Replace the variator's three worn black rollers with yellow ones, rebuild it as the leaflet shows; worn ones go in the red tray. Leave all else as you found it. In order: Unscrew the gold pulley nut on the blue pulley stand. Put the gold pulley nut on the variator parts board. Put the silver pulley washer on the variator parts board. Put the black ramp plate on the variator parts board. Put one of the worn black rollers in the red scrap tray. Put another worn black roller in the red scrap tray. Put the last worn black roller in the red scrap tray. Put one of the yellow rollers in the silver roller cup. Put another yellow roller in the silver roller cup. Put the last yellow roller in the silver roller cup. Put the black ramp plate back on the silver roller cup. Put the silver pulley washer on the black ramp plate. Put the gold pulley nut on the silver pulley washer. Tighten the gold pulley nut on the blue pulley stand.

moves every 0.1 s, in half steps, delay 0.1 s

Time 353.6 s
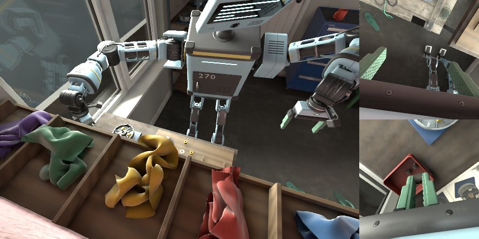C550 R382685384501600501565500424013e408619455 L617646356500600500402500517110e669582412

R439530478
R459556484
R482582491
R496586499
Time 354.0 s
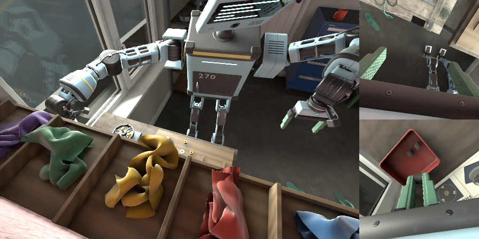C550 R368691380501600501565500424013e413624440 L617646356500600500402500517110e669582412

R500572500
R500546500
R500520500
R500504500
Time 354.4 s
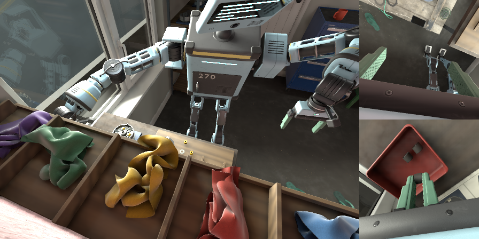C550 R368706379500600501565500424013e416632436 L616646356500600500402500517110e669582412

hold
hold
R499506502
R500516500
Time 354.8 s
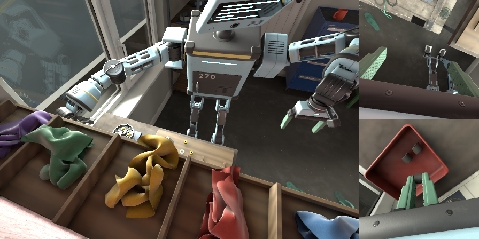C550 R368707379500600500565500424013e416633436 L617646356500600500402500517110e669582412

R500528500
R500538500
R501538498
R500532500
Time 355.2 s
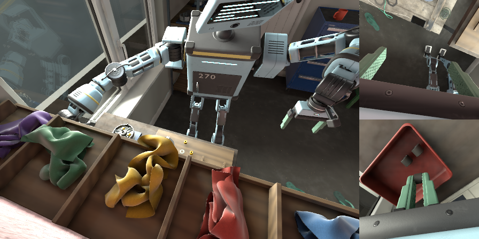C550 R368712380500600501565500424013e417637434 L617646356500600500402500517110e669582412

R500520500
hold
hold
hold
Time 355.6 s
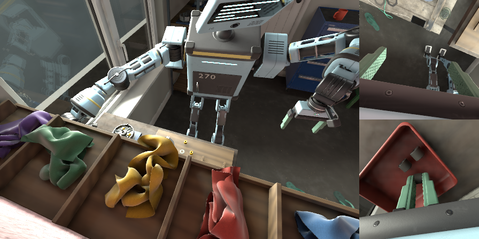C550 R368717380500600501565500424013e419640432 L617646356500600500402500517110e669582412

hold
R500502500500500500515
hold
hold
hold
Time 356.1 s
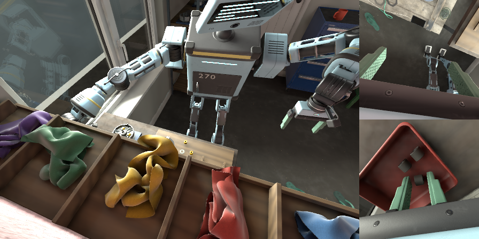C550 R368717380500600501565501424028e420640432 L617646356500600500402500517110e669582412

R500492500
R500468500
R498438499
R500412500499502502500
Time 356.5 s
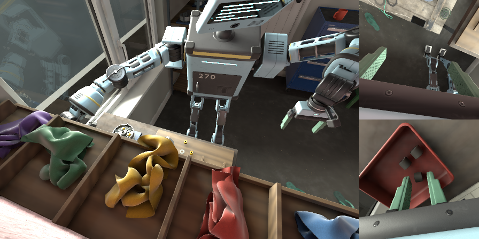C550 R368712379500600501565500424028e418638433 L617646356500600500402500517110e669582412

R508400499497506500500
R527412498493520499500e470438555
R546432496488534499500
R563454493485546496500
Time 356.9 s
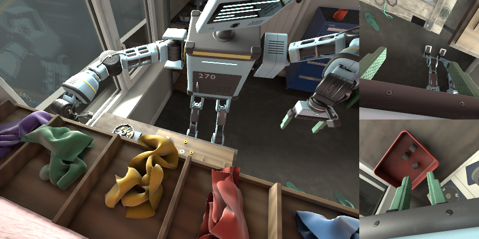C550 R372693379499600496556498417028e412625443 L617646356500600500402500517110e669582412

R580476491481556495500
R593492488478564493500
R597498486476568489500
R597500486477566484500
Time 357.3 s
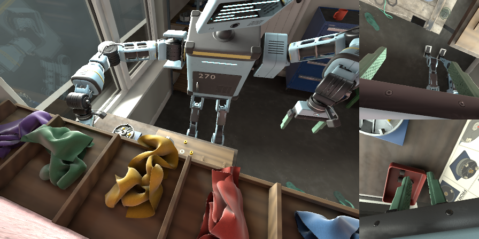C550 R390689377498598482516483403028e407621459 L617646356500600500402500517110e669582412

R595500488476564482500
R593500488476564482500
R591500487476562479500e497500518
R590502489477558477500
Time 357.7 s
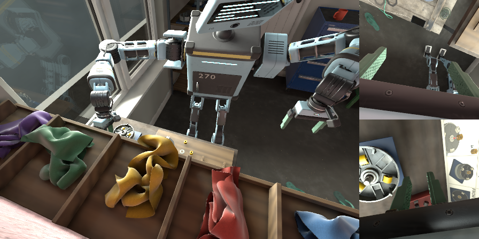C550 R410689374497594466467467412028e405622467 L617646356500600500402500517110e669582412

R589502490477558474500
R589500490476556472500
R588502487478556470500e501520493
R588502487477554467500e502530484
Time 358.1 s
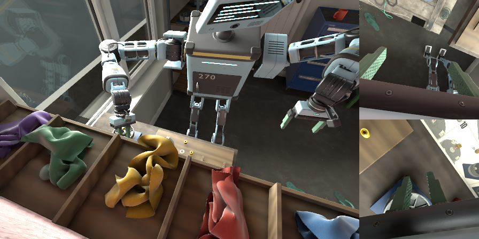C550 R430688371496587451428464441028e405623468 L617646356500600500402500517110e669583412

R591504490477554464500e503534480
R593504488475554463500e506540469
R594512487473554459500e511554463
R593526488475550458500e516564457
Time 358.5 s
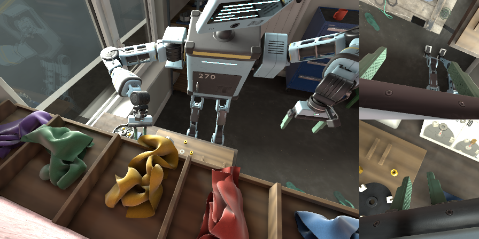C550 R450689368495578438404479481028e406630463 L617646356500600500402500517110e669582412

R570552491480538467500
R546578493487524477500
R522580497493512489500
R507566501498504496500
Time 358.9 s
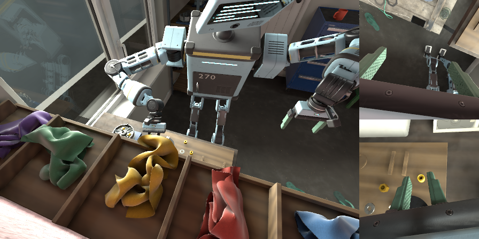C550 R463702367494571430400499507028e410644454 L617646356500600500402500517110e669583412

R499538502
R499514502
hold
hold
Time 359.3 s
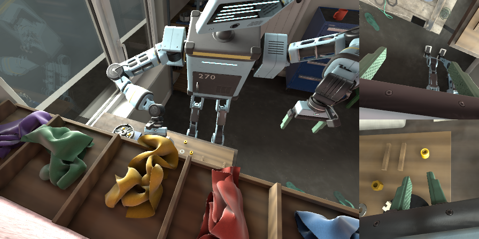C550 R464709367494571430400500508028e411649454 L617646356500600500402500517110e669582412

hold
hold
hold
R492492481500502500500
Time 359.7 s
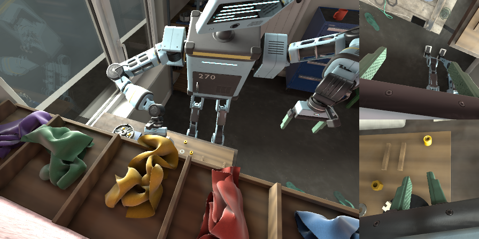C550 R464709367494571430400500508028e411648454 L617646356500600500402500517110e669583412

R483486464
R475492445500502500500e507492475
R471504437500504500500e512496469
R473508444e512502471
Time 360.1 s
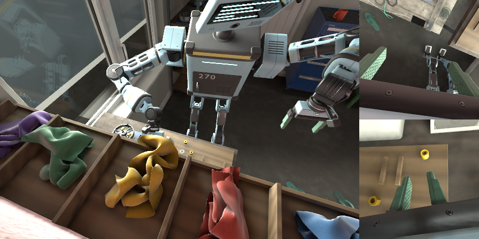C550 R459707358493571430400500510028e412648451 L617646356500600500402500517110e669582412

R479508458500502500500e509504479
R487504477500502500500e504502488
hold
hold
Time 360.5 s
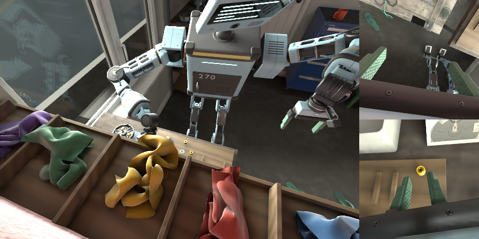C550 R455709350492571430401500511028e414648446 L617646356500600500402500517110e669583412

hold
R499508494
R497516488
R496524479
R493528477
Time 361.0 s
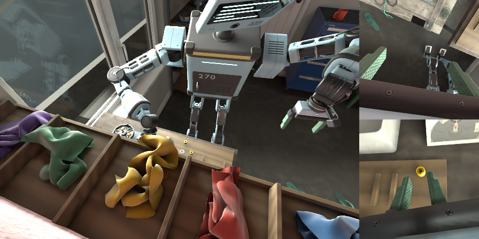C550 R455710349492571430401500511028e414649445 L617646356500600500402500517110e669583412

R494526478
R495518484
R499510492
hold
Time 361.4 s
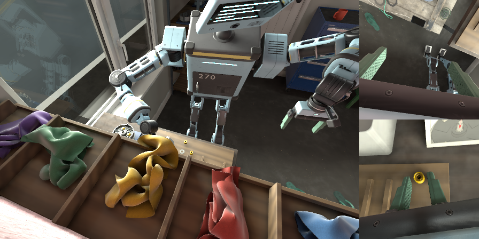C550 R454716344492571430401500511028e417651442 L617646356500600500402500517110e669583412

hold
hold
R499500502500500500486
hold
hold
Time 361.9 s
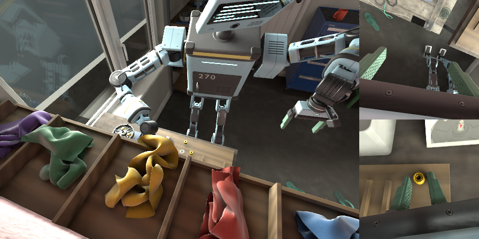C550 R454716344492571430401500511027e417652442 L617646356500600500402500517110e669583412

hold
R500486500
R501464498
R507456501501490511500
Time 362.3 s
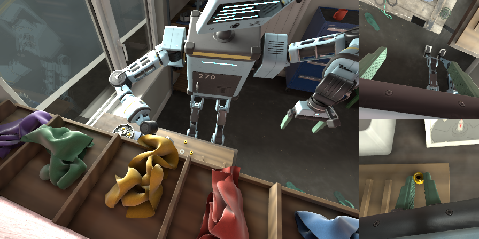C550 R454715344492571430401500511017e417651442 L617646356500600500402500517110e669583412

R520472503505476532500e502476481
R536490505511458554500e513478464
R551496506515440572500e522480452
R558498507519430583500e530476442
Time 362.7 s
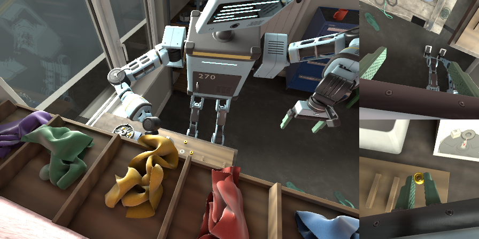C550 R458709345488572431403478493017e417647438 L616646356500600500402500517110e669582412

R559498508523428588500e537472435
R561500509527428586500e546468432
R559500508528428585500e551464431
R559500508531428585500e560462430
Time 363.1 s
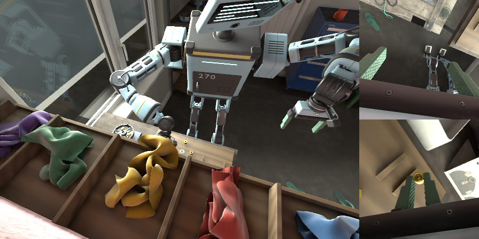C550 R471709346479572434451434443017e425641425 L617646356500600500402500517110e669582412

R560500511535428583500e567458430
R560500511537428582500e577454433
R560500511540428582500e587454436
R558500507540432576500e589456445
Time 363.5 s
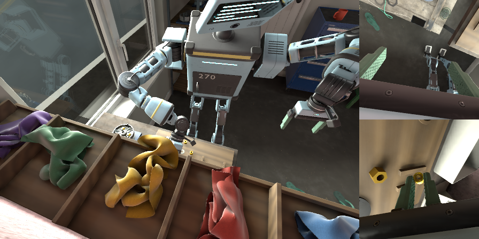C550 R483709349468572438532447422017e439632410 L617646356500600500402500517110e669582412

R551508509538438568500e586466455
R538512507530454549500
R520524503516476525500
R507532501505492509500
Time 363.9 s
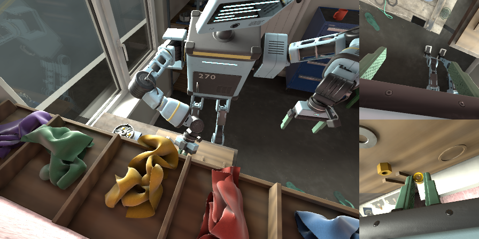C550 R494710350460571441580495440017e457624400 L617646356500600500402500517110e669582412

R502530501
R502520501
hold
R500504500
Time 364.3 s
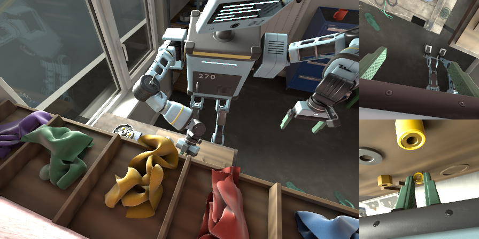C550 R495716350459570442582500443017e460628399 L616646356500600500402500517110e669582412

hold
hold
R500500500500500500500
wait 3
R500500500500500500511
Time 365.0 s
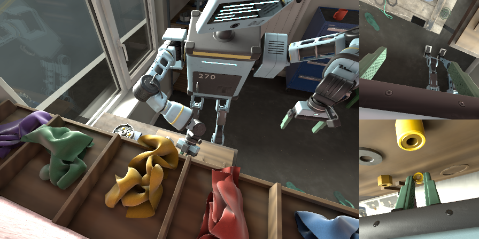C550 R495716350459570441582500443017e460628398 L617646356500600500402500517110e669582412

hold
hold
hold
R500492500501500498500
R500468500501502496500
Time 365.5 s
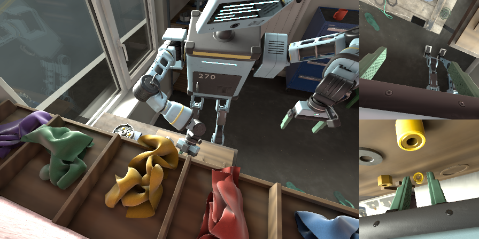C550 R495716350459570441582500443028e460628398 L617646356500600500402500517110e669582412

R498456499501510486500
R498472499502528468500
R497494500505550451500
R498502499508566438500
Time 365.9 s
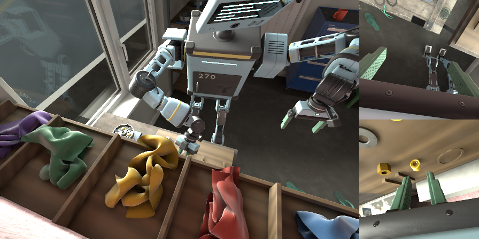C550 R495709350462575446575491435028e455624400 L617646356500600500402500517110e669582412

R498500499510578435500
R498498499515586438500
R498498499519588444500e479522514
R498500499522590452500
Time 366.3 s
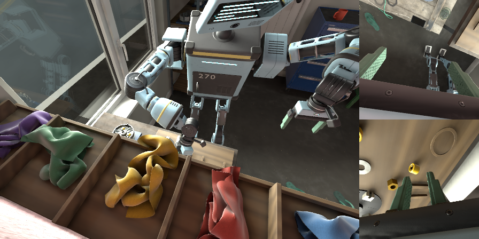C550 R494709350478593470518474405028e447630405 L616646356500600500402500517110e669582412

R500500500525586461500
R500502500525572471500
R500500497519552482500
R500500500509524492500
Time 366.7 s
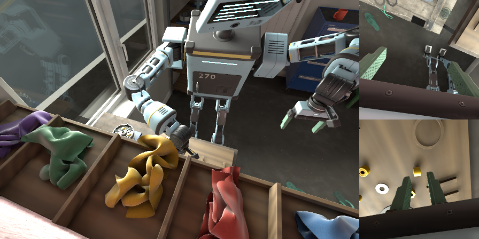C550 R494709350496600496453494412028e445635406 L617646356500600500402500517110e669582412

R502500501502506497500
R500500500
hold
R500506500
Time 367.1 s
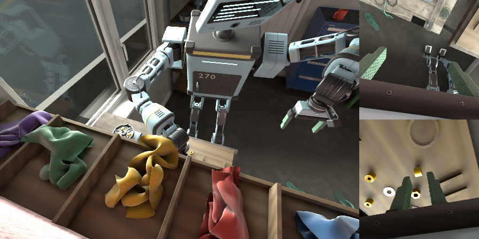C550 R494709350500600500443500418028e446636406 L617646356500600500402500517110e669582412

R502518501499498502500
R500528503
R502532501500498500500
R502526501
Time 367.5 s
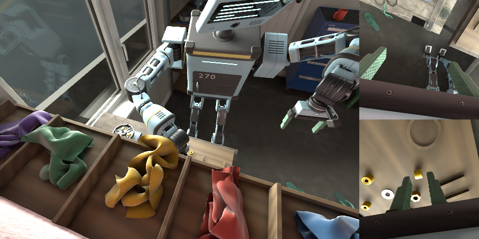C550 R494712350500600500443500418028e446638406 L617646356500600500402500517110e669582412

R500514500
R500504500
hold
hold
R500500500500500500482
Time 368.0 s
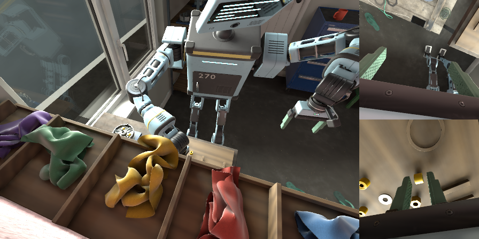C550 R495716350500600500444500417028e447639406 L617646356500600500402500517110e669582412

hold
hold
hold
R500490500
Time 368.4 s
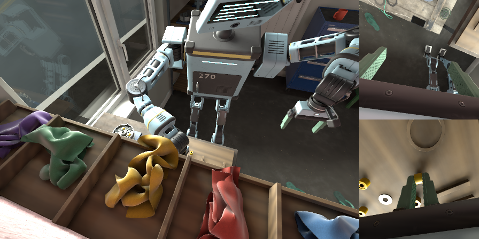C550 R495716350500600500444500417013e447639406 L617646356500600500402500517110e669582412

R500464500
R500434500
R500410500
R499398502e490444500
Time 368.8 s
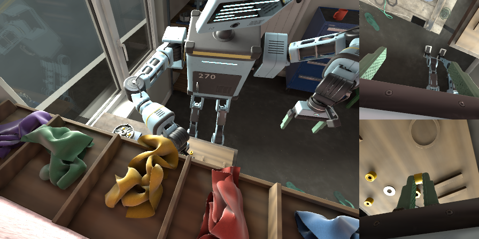C550 R495706350500600500444500417013e446636406 L617646356500600500402500517110e669582412

R499400502e492444501
R495418504e488456506
R481450511502498501500
R458476521500496500500
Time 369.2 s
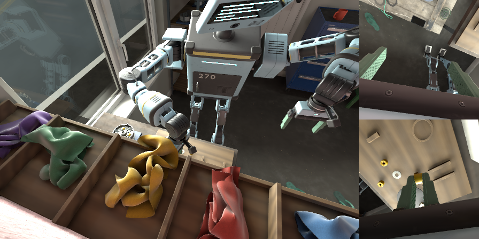C550 R494686350500600500444500417013e443625407 L617646356500600500402500517110e669582412

R430492534500494500500
R409500546500492500500
R402502551501492498500
R402500551503492500500
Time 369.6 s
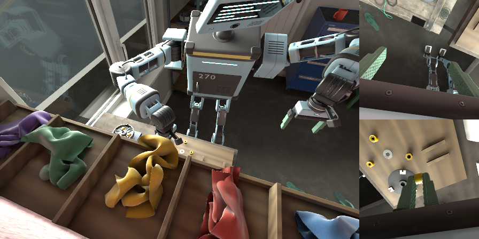C550 R478685359500600499448500414013e431623416 L617646356500600500402500517110e669583412

R404500549502490501500
R404500549502490501500e444496578
R402500551502492501500e449496582
R402500551500492500500e456498580
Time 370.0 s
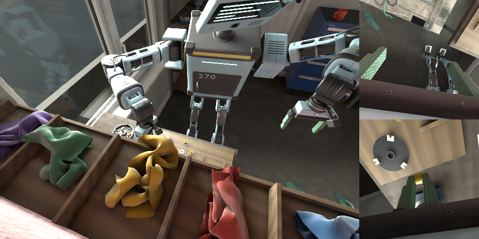C550 R457684370500600500454500411013e418624432 L617646356500600500402500517110e669582412

R401502552500492500500
R402500551500492500500
R402498551502490501500
R404500552502490501500
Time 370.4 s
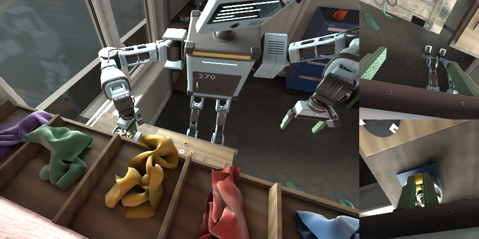C550 R436685382501600500460500408013e409624451 L617646356500600500402500517110e669582412

R404500552502492501500
R409502548502492501500
R421504540500494500500
R444514527500496500500
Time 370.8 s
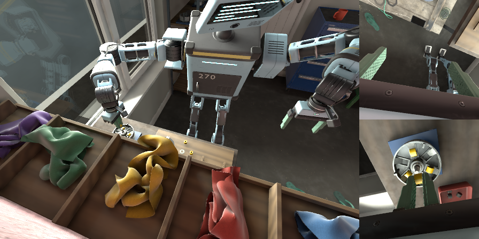C550 R416685393500600501466501406013e405625466 L617646356500600500402500517110e669582412

R472540514
R492562504
R498568499
R498556499
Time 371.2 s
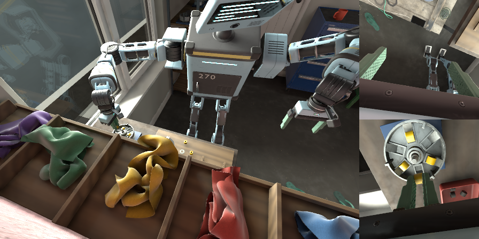C550 R410694395500600501467501405013e405627471 L617646356500600500402500517110e669582412

R500530500
hold
hold
hold
R499502502
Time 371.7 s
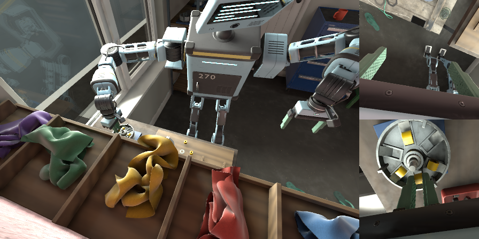C550 R410700395500600501467501405013e405629470 L617646356500600500402500517110e669582412

R500504503
R500506503
R500506500
R500506500e500494500
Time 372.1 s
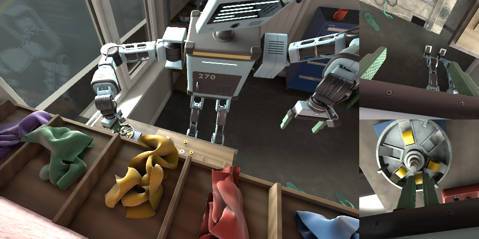C550 R410701396500600501467501405013e405629470 L617646356500600500402500517110e669582412

R500508500
R498506499
R500508500
R500504500
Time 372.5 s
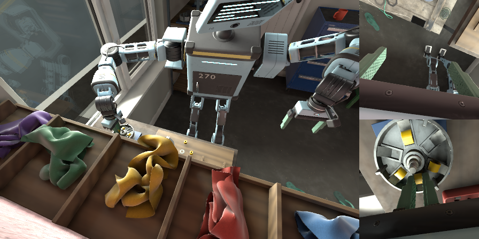C550 R410702396500600501467501405013e405628469 L617646356500600500402500517110e669582412

hold
hold
R500500500500500500514
R500500500500500500506
